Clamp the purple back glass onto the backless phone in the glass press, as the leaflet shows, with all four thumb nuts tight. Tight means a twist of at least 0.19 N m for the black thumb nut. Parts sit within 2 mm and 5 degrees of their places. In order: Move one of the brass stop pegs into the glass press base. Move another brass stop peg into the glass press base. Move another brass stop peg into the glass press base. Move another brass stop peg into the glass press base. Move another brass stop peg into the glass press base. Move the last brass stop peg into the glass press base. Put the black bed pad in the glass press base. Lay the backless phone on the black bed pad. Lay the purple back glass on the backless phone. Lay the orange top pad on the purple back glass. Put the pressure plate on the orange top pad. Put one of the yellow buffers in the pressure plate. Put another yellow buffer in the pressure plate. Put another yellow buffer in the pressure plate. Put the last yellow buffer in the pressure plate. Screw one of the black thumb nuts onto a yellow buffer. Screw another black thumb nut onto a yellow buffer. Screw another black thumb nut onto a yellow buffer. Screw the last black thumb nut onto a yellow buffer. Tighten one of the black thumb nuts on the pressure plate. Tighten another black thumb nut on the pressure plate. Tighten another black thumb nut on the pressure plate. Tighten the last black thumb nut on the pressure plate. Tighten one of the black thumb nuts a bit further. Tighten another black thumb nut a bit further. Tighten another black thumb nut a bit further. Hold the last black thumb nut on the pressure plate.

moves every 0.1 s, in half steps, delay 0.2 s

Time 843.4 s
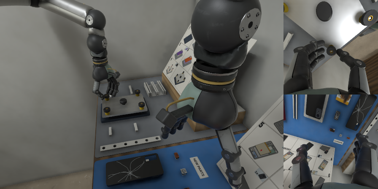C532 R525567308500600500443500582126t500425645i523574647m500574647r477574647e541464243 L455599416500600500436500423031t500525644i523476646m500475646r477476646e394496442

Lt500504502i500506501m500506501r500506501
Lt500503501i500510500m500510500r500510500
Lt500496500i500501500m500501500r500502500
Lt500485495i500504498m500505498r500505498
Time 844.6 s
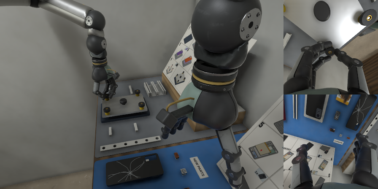C532 R525567308500600500443500582126t500425645i523574647m500574647r477574647e541464243 L455599415500600500436500423019t500517644i523495642m500481647r477496642e394496442

L507492508502574498500e508490500
L507492508500588498500e508484500
L507494506500590498500
L507494506500590498500
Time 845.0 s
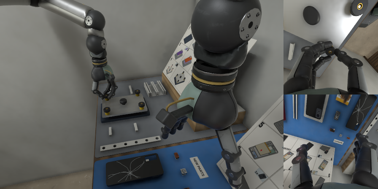C532 R525567308500600500443500582126t500425645i523574647m500574647r477574647e541464243 L455599416500600500413500450019t500518644i523495642m500481647r477496642e395496442

L507494504500590498500
L507494504500590498500
L508494502500590498500e510484500
L508494502500590498500
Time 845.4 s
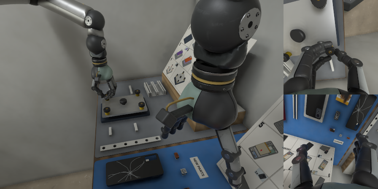C532 R525567308500600500443500582126t500425645i523574647m500574647r477574647e541464243 L455599416500600500401500515019t500518644i523495642m500481647r477496642e395494442

L506494501502590498500m500519493
L506494499502590498500
L506494499500590500500t500479491i500501500m500521493r500501500
L506494499500590500500e515490499
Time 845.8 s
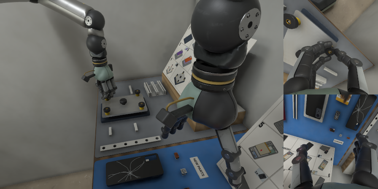C532 R525567308500600500443500582126t500425645i523574647m500574647r477574647e541464243 L455599416500600499426501567019t500517644i523495642m500480647r477496642e395492442

L504494499500592498500
L505494497500590498500i500501500m500523491r500502500
L503494497500590500500e515486499
L501494496502590500500t500480491i500501500m500525491
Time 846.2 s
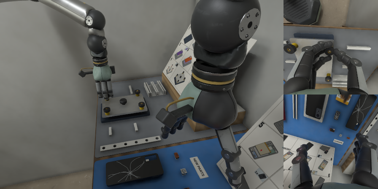C532 R525567308500600500443500582126t500425645i523574647m500574647r477574647e541464243 L455599417500600499484501599019t500516644i523496642m500479648r477497642e396491442

L501494496502592498500
L498494498500592498500
L498496498500588500500e502506500
L497496497500588500500t500479491i500502500m500526490r500501500
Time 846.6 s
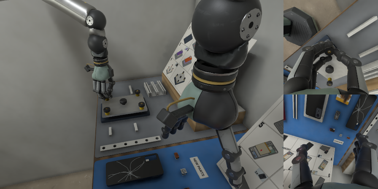C532 R526567308500600500443500582126t500425645i523574647m500574647r477574647e541464243 L456599416500600499557501582019t500515644i523497642m500479648r477499642e398489442

L496494499502590500500
L496494499502592498500
L496496501500588500500
L496496501500566500500
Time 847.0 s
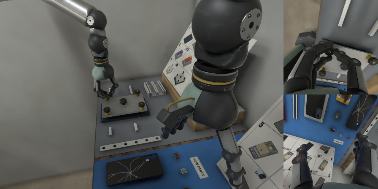C532 R526567308500600500443500582126t500425645i523574647m500574647r477574647e541464243 L456599416499600499593501537019t500515645i523498642m500479648r477499642e398490442

L496496501502542500500
L498498498500482500500t500479489i500499500m500528489r500501499
hold
hold
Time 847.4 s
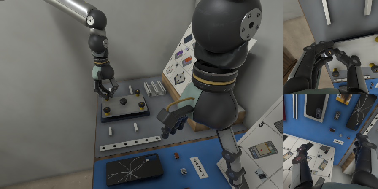C532 R526567308500600500443500582126t500425645i523574647m500574647r477574647e541464243 L456599416499600500599501489019t500515645i523498642m500479648r477500642e399489442

hold
hold
L493498492500534498500
L490500490500570498500
L488500489500582498500i500501500r500499501
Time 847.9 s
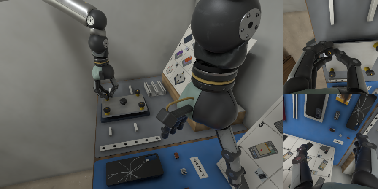C532 R525567308500600500443500582126t500425645i523574647m500574647r477574647e541464243 L456599417499600500600501503019t500515645i523498642m500478648r477499642e398490442

L488498491500584500500e494506501
L487498493500586502500t500478489m500528488r500495503
L488500497500582500500t500479490m500527489r500498501
L492500500500550500500
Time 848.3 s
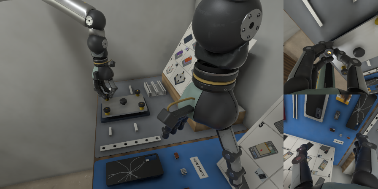C532 R526567308500600500443500582126t500425645i523574647m500574647r477574647e541464243 L456599416501600501590500456019t500516645i523498642m500479648r477503640e398490442

L493500503500520502500
hold
L493500503500502500500
hold
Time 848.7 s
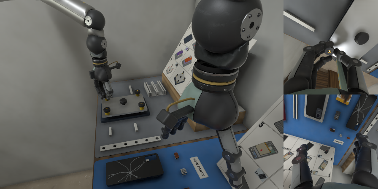C532 R526567308500600500443500582126t500425645i523574647m500574647r477574647e541464243 L456599415500600500561500421019t500516645i523498642m500479648r477499642e398490442

L498498500500500500500
hold
hold
hold
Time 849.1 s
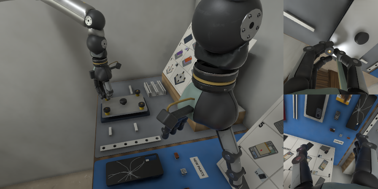C532 R525567308500600500443500582126t500425645i523574647m500574647r477574647e541464243 L456599415500600500561500421019t500516645i523498642m500479648r477499642e398490442

L498498500500500500500
hold
hold
hold
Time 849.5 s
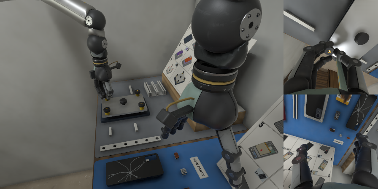C532 R525567308500600500443500582126t500425645i523574647m500574647r477574647e541464243 L456599415500600499562500422019t500516645i523498642m500479648r477499642e398490442

Lt500480491m500523492
Lt500490496m500513496
Lt500501500m500501500
Li500499500m500499500r500499500
Lt500501500
Li500498500r500498500
Lt500501499i500497500m500499499r500497500
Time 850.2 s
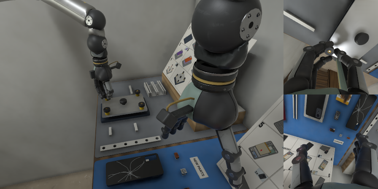C532 R525567308500600500443500582126t500425645i523574647m500574647r477574647e541464243 L456598415500600500562500421023t500518645i523498642m500477649r477499642e398490442

Lt500505499i500493501m500496499r500493501
Lt500510499i500484503m500493498r500483503
Lt500513500i500480504m500492499r500479504
Lt500508500i500483503m500496499r500482503
Li500489502m500500499
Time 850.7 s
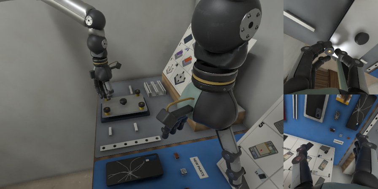C532 R525567308500600500443500582126t500425645i523574647m500574647r477574647e541464243 L456599415500600499561500421030t500521644i523491643m500474648r477492643e398490442

Li500494501m500503500r500494501
L498496500m500503500
L496492501500502500500
L496484499t500499500
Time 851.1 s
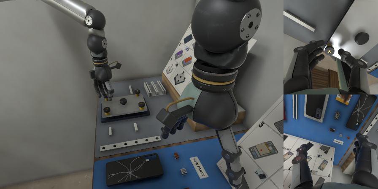C532 R525567308500600500443500582126t500425645i523574647m500574647r477574647e541464243 L456599415500600499561500421041t500529645i523475646m500471646r477475646e398490442

L498478498
L505478497502486500500
L514482493502462500500
L521486488500434500500
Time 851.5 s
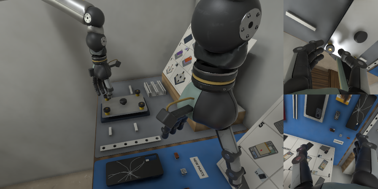C532 R525567308500600500443500582126t500425645i523574647m500574647r477574647e541464243 L455596415500600499561500421039t500529645i523474646m500472647r477474647e397489442

L525490487500408500500
L530494484500396500500e535500498
L531496482500392500500
L533494483500394500500
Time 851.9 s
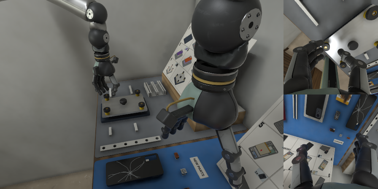C532 R525567308500600500443500582126t500425645i523574647m500574647r477574647e541464243 L459593414500600500590500456038t500528645i523473646m500473647r477473647e400489442

L533494483500392500500
L533496483500394500500
L533498483502392500500e541508493
L533498481502392500500e543508491
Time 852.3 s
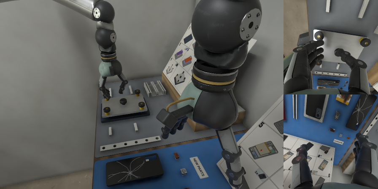C532 R525567308500600500443500582126t500425645i523574647m500574647r477574647e541464243 L467592410500600500594500535038t500528645i523473646m500473647r477473647e408490441

L533498481500392500500e539510492
Re502502502 L533498481500392500500e539496488
L532500485500392500500e539494488
L532498485500394498500e533502489
